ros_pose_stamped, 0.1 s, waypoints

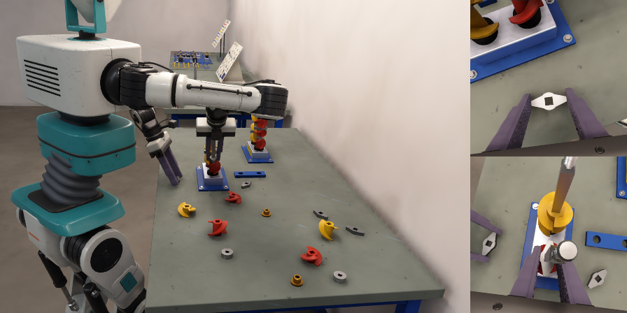R 449 -127 108, 29 31 -91, 73 -69 0, 25. L 364 -26 16, 23 -36 -90, -83 -55 0, 55. Base. Camera -541 -990 629, 74 57 -37, 62 -78 5
right_pose: {position: {x: 0.4491, y: -0.1274, z: 0.1081}, orientation: {x: -0.897, y: -0.386, z: -0.199, w: 0.085}}
right_gripper: {position: 0.0254}
left_pose: {position: {x: 0.3644, y: -0.0263, z: 0.0162}, orientation: {x: 0.859, y: -0.463, z: 0.192, w: 0.104}}
left_gripper: {position: 0.0553}
base: {forward: 0.0000, left: 0.0000, turn_left: 0.000}

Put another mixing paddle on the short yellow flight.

right_pose: {position: {x: 0.4493, y: -0.1277, z: 0.1076}, orientation: {x: -0.897, y: -0.384, z: -0.201, w: 0.086}}
right_gripper: {position: 0.0384}
left_pose: {position: {x: 0.3644, y: -0.0263, z: 0.0152}, orientation: {x: 0.859, y: -0.465, z: 0.189, w: 0.103}}
left_gripper: {position: 0.0427}
base: {forward: -0.0001, left: -0.0001, turn_left: 0.000}
